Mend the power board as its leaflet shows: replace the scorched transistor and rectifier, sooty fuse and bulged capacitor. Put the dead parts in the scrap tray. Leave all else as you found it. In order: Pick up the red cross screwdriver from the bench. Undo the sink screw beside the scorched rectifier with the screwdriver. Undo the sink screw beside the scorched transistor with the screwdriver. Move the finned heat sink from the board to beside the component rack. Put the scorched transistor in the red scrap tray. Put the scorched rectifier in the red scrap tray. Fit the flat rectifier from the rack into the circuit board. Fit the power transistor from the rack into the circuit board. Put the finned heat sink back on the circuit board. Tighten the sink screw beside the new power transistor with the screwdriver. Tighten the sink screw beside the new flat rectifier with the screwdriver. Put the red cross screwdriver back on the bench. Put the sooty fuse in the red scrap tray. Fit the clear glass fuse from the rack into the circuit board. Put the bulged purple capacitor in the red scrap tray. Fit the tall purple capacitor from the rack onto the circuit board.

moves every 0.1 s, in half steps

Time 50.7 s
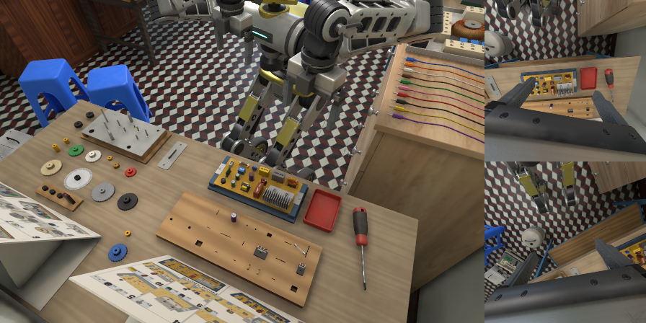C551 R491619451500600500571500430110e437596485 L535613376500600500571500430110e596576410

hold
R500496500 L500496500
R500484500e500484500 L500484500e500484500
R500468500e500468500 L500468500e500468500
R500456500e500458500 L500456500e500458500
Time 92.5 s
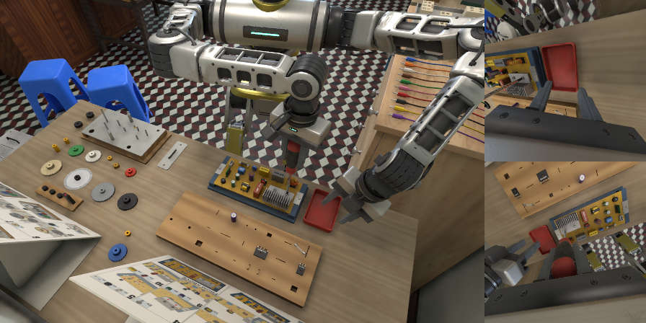C551 R526628354500600500419500559029e462580388 L552658338469594515564532430049e613572376

R502504500
hold
hold
R500504500502466500500
R500504500502430500500
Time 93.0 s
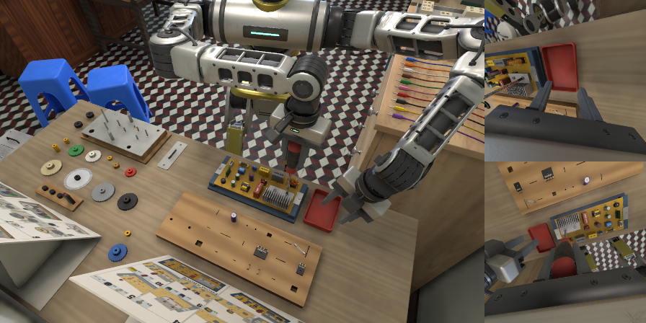C551 R526628354500600500414500551029e462580388 L552658338469594515564532430049e613572376

R500504502500408500500
R500504502500396498500
R500502500502390498500
R500502500502390500500
R500502502500390500500
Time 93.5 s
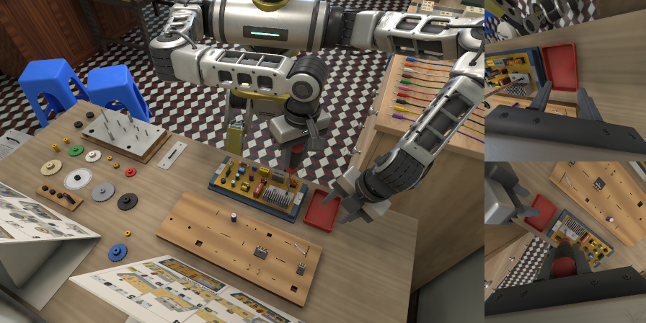C551 R526628355500600500408500460029e462581388 L552658338469594515564532430049e613572376

R500502502500390500500
R500500500500390500500
R500500500502390500500
R498500500502390498500
R498500500500390498500
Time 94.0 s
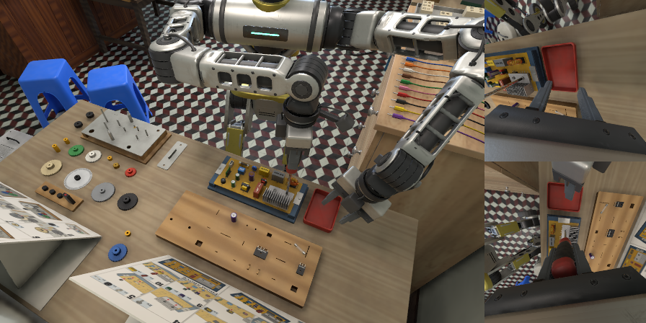C551 R525628355500600500497500400029e462582387 L552658338469594515564532430049e613572376

R500500500500390500500
R500500498500390500500
R500500498500390500500
R500500500500392500500
R502500500500392500500
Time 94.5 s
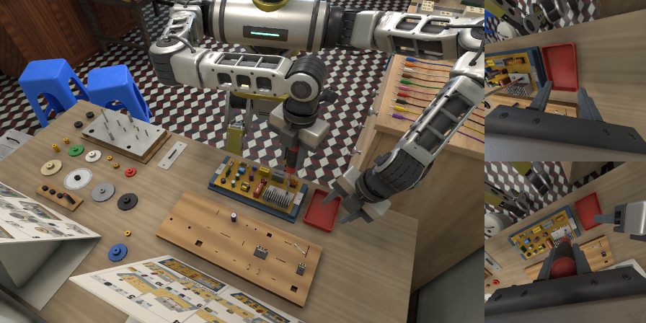C551 R525628355500600500584500445029e462583387 L552658338469594515564532430049e613572376

R502502500500390500500
R500502498500390500500
R500502498500390500500
R500502500502390500500
R500502500500392500500
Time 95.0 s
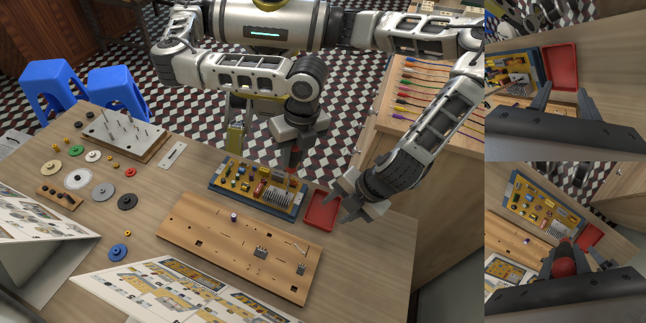C551 R525628354500600500590500543029e462584387 L552658338469594515564532430049e613572376

R500502500500402500500
R502502500500418500500
R502502500500452500500
hold
R500502500502498498500
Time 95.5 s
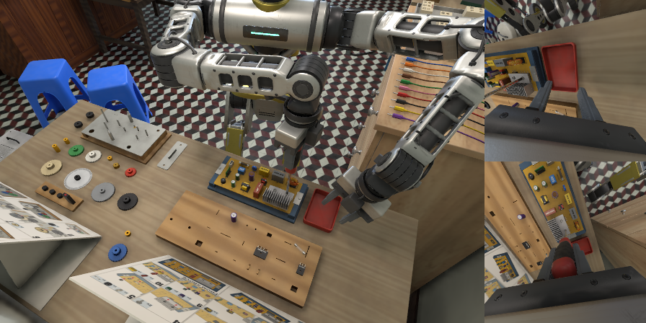C551 R526628354499600499559501581029e462584387 L552658338469594515564532430049e613572376

hold
hold
R500496500
R500492500
R500490500500500500500
R500492502500506500500
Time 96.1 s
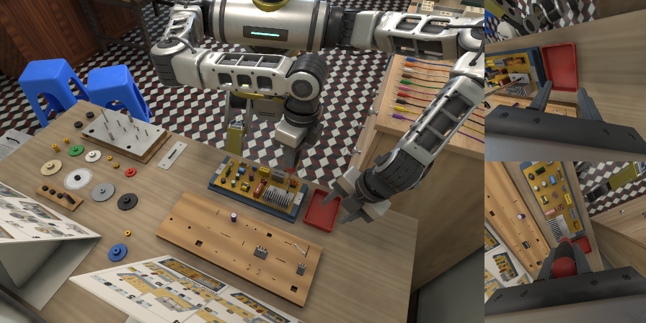C551 R525627354500600500559500581029e462584387 L552658338469594515564532430049e613572376

R500496500500534500500
R500498500500568500500
R498500500500592500500
R498500500500602500500e498504500
R498500500500608500500
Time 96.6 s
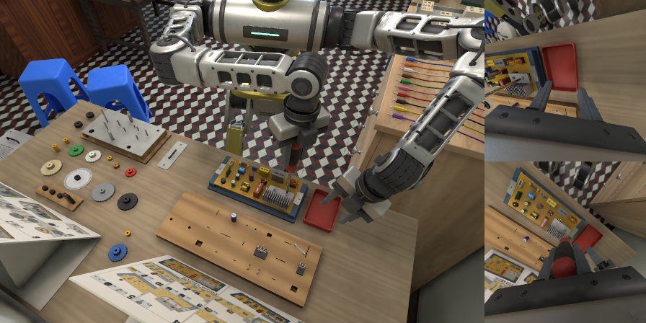C551 R525626354500600500595500530029e462583387 L552658338469594515564532430049e613572376

R500500500500610500500
R500498500500608500500
R500500500500608500500
R500500502500610500500
R502500502500610500500
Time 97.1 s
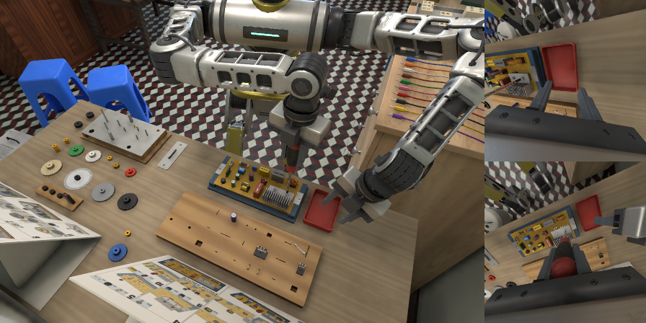C551 R525627355500600500575500434029e462583387 L552658338469594515564532430049e613573377

R502498502500610500500
R502498502500610500500
R500500500500608500500
R500500498500608500500
R500498498500610500500
